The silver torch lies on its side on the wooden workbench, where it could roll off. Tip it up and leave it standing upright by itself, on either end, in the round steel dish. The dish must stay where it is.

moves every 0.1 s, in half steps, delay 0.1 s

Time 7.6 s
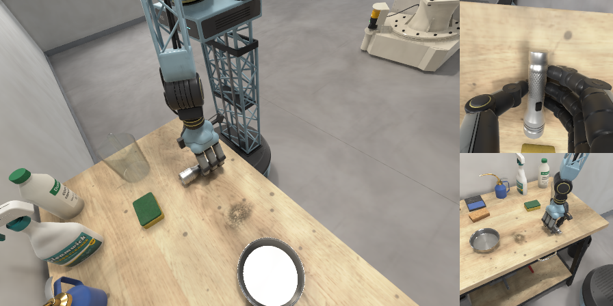C550 R458638359497600497564500423024t500476675i530524677m500523678r470523678e459460401

hold
Re524502502
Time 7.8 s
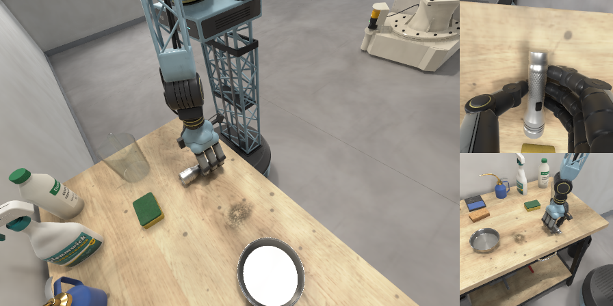C550 R458638359497600497564500423024t500476675i530524677m500523678r470523678e460460401

hold
Re526502502
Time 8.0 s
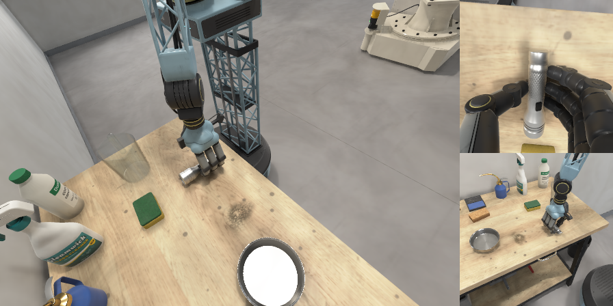C550 R458638359497600497564500423024t500476675i530524677m500523678r470523678e463460402

hold
Re526502502
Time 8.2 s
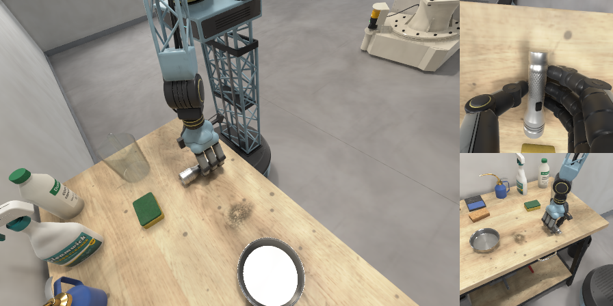C550 R458638359497600497564500423024t500476675i530524677m500523678r470523678e465461402

hold
R500498502
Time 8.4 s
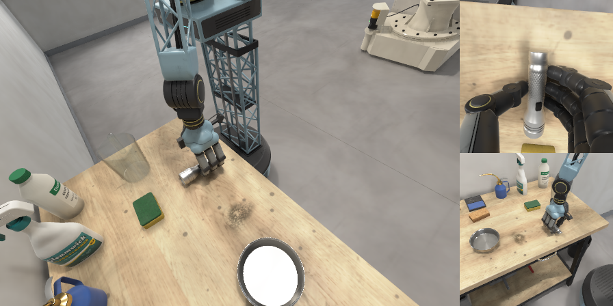C550 R458638359497600497564500423024t500476675i530524677m500523678r470523678e467461402

R500494502
R500488502
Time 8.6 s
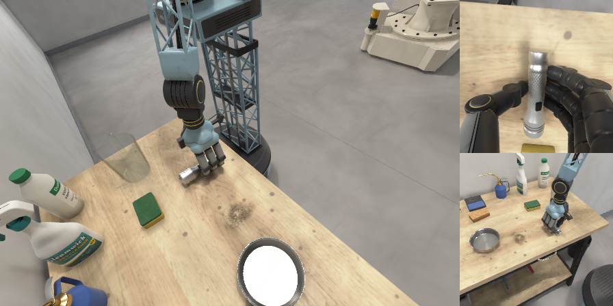C550 R458638359497600497564500423024t500476675i530524677m500523678r470523678e468461402

R502482500
R502478498
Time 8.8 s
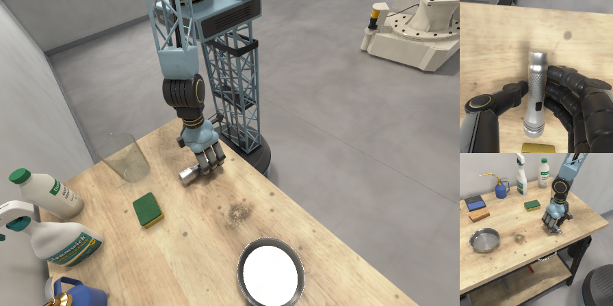C550 R458637359497600497564500423024t500476675i530524677m500523678r470523678e468460403

R502470498
R502466498
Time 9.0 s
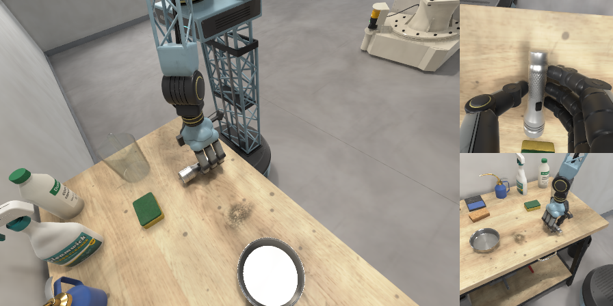C550 R459635359497600497564500423024t500476675i530524677m500523678r470523678e468458404

R502462496
R502458494500504498500
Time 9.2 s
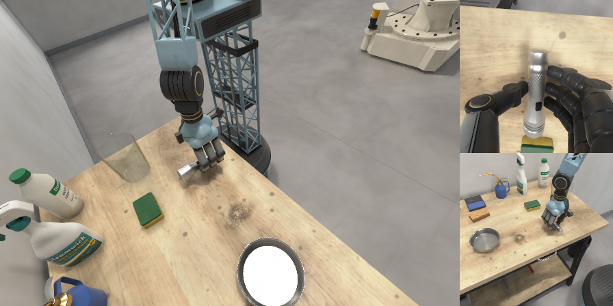C550 R459630358497600497564500423024t500476675i530524677m500523678r470523678e469454407

R503454490500506494500
R507450485497508488500
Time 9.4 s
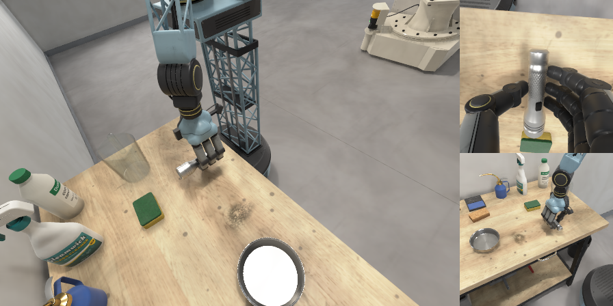C550 R459626358498600497563499422024t500476675i530524677m500523678r470523678e467451409

R511448479497510484500
R510450475499512480500e443472518
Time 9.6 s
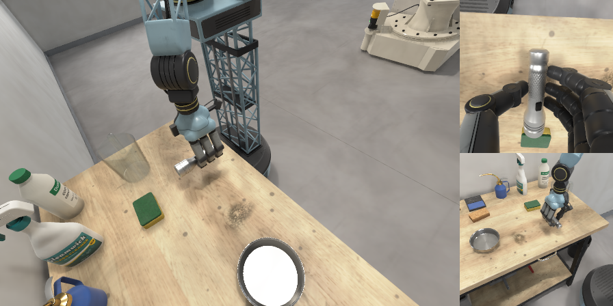C550 R460622356502600496561496421024t500476675i530524677m500523678r470523678e465449410

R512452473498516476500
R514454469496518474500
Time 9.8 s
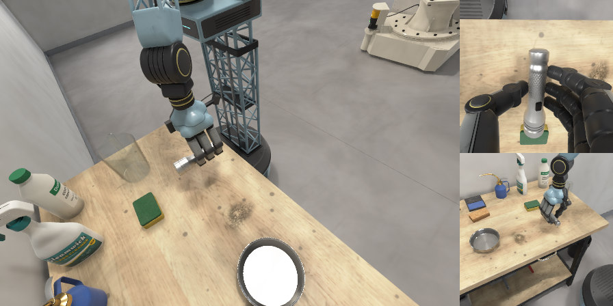C550 R462617354508600496557492418024t500476675i530524677m500523678r470523678e459446412

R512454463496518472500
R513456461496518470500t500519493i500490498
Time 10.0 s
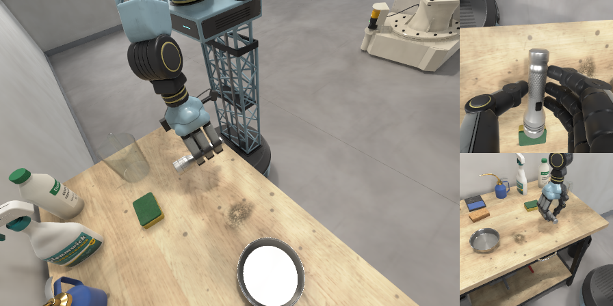C550 R463612350517598494551486415024t500476675i530524677m500523678r470523678e452444414

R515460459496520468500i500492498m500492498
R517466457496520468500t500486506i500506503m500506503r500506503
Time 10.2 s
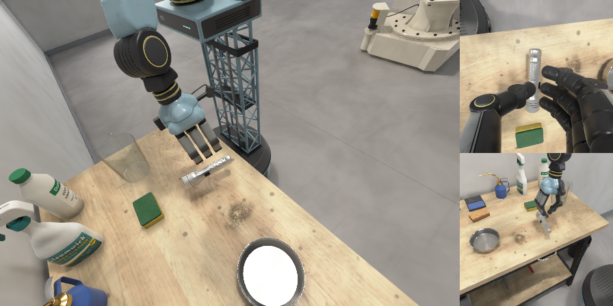C550 R466606345528595490541479411000t500492669i530514675m500514675r470514675e439443415

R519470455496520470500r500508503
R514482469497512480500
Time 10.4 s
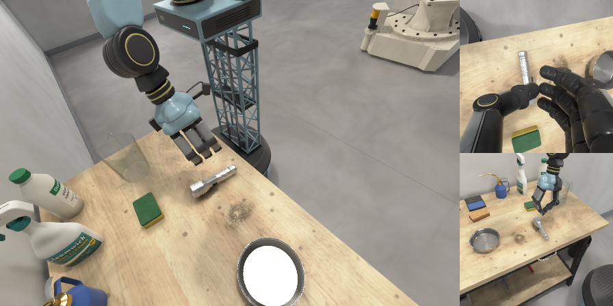C550 R467603342535593488534475409000t500491670i530514675m500515676r470514675e435443415

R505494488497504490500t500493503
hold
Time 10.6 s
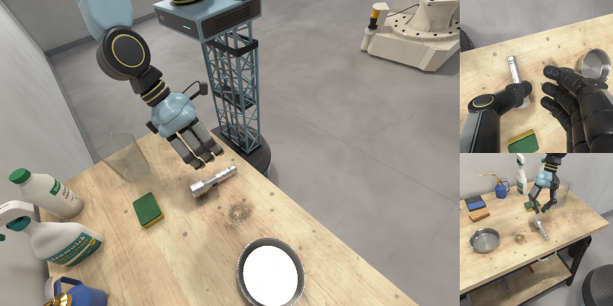C550 R469601338541590485527472408017t500479675i530520678m500520678r470520678e430444415

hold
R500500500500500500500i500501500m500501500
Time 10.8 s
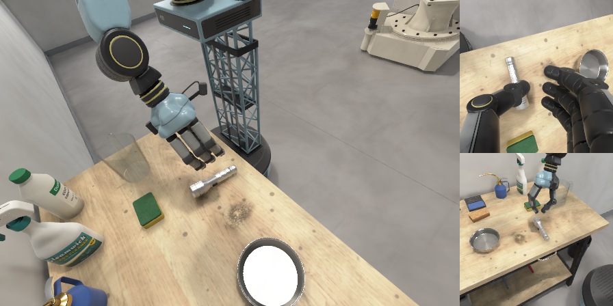C550 R469601337543589484527471408020t500477676i530521678m500520678r470521678e428445415

R500504502500500502500t500496500i500504500m500505500r500504500
R500508504500498504500t500493500i500508500m500508500r500508500
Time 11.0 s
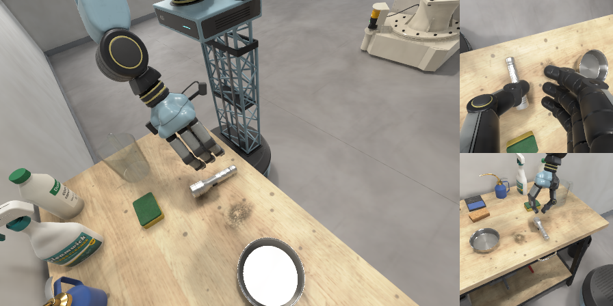C550 R469601337543589484527471408021t500476676i530521678m500521678r470521678e428445415

R498514506503496508500t500490500i500510500m500510500r500510500
R498520506503494512500t500489500i500511500m500511500r500511500
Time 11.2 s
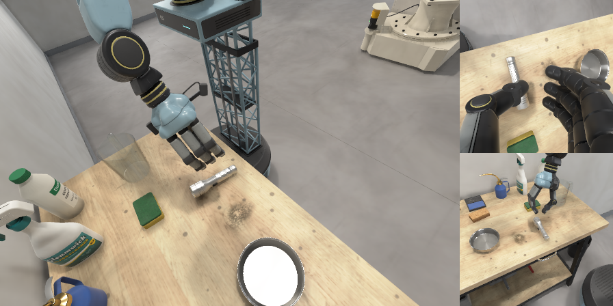C550 R469602338542590484527471408027t500474676i530524678m500524678r470524678e429445414

R499526508503492516500t500489500i500510500m500510500r500510500
R499528510505490518500
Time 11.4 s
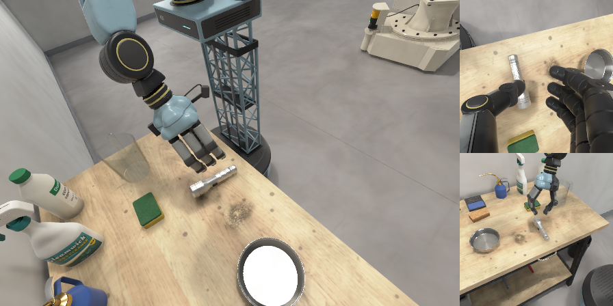C550 R469604338538591486530473409040t500468676i530531678m500531678r470531678e433445413

R499534510505490520500
R499540510505490522500
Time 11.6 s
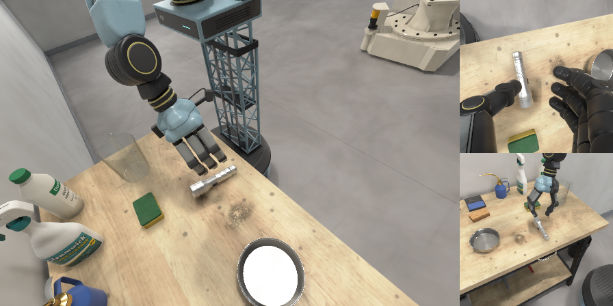C550 R468608340532594490537478410052t500461676i530537678m500537678r470537678e441447411

R499542510506490524500
R499540508506490524500
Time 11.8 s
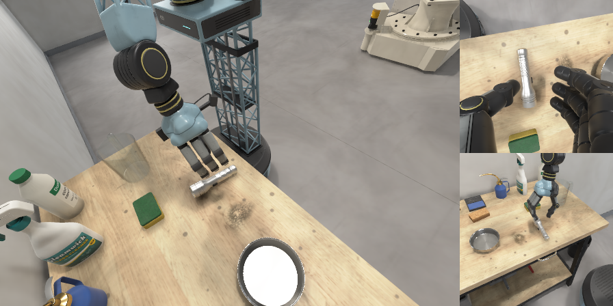C550 R468611341527596492540481410054t500460676i530537678m500537678r470537678e445448410

R500540506506490524500
R500538504506490524500
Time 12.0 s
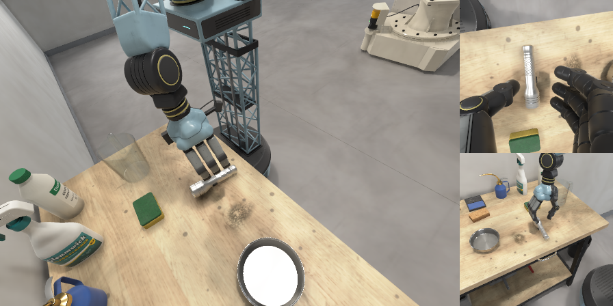C550 R468616342519598495545487412054t500460676i530537678m500537678r470537678e453451408

R500538504504490522500
R502536504503490520500
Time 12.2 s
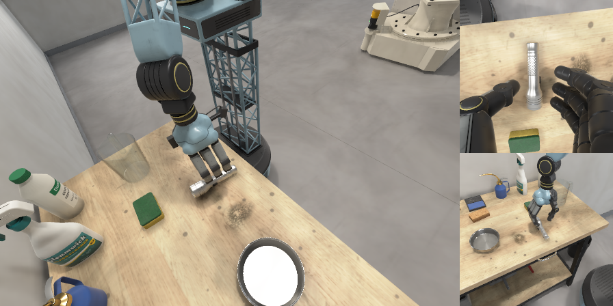C550 R467620342511599498549493413054t500460676i530537678m500537678r470537678e461454406

R502532502503492514500
R502528500501496510500
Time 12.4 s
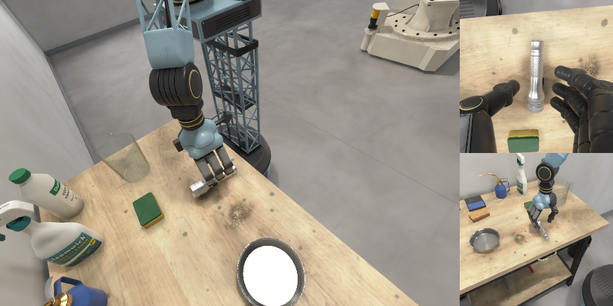C550 R467625342503600500553498415054t500460676i530537678m500537678r470537678e470459404

R498520502
R500512502500500502500
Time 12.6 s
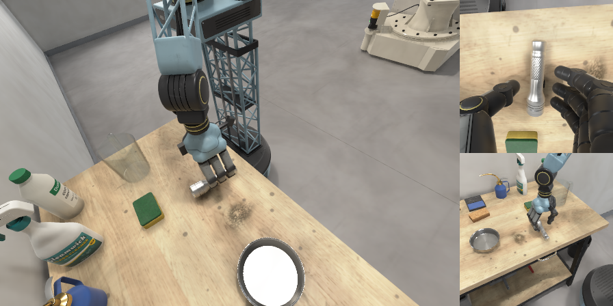C550 R468627342501600500554500416054t500460676i530537678m500537678r470537678e472460404

hold
hold
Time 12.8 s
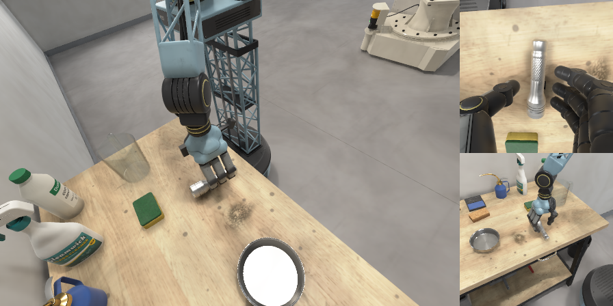C550 R468628343500600500554500416054t500460676i530537678m500537678r470537678e473461403

hold
hold
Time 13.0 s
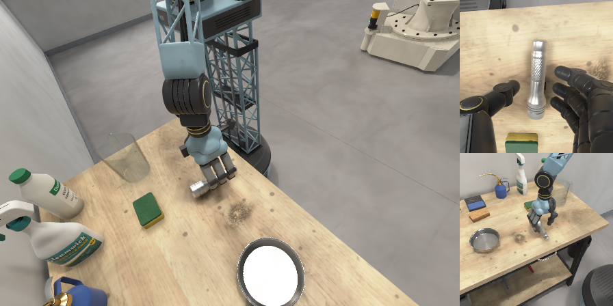C550 R468629343500600500554500416054t500460676i530537678m500537678r470537678e473461403

R500502500
R500506500
R498510500
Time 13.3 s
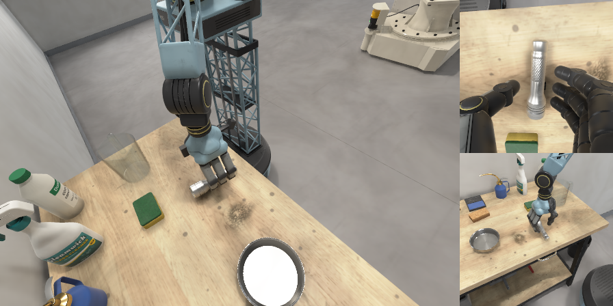C550 R468629342500600500554500416054t500460676i530537678m500537678r470537678e473462403

R498512500
R498512498e506510496
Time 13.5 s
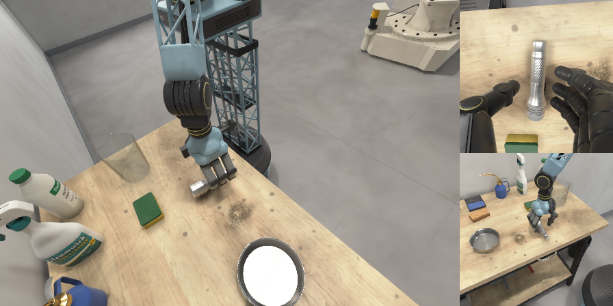C550 R467630342500600500554500416054t500460676i530537678m500537678r470537678e473463402

R500510498
R500510500
